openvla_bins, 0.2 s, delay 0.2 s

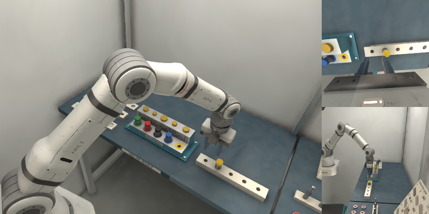R 194 159 943, -5 73 68, 83 41 -38, 38. Base. Camera 850, 5 -74 -67

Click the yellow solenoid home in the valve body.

132 135 131 128 128 128 88 128 128 128
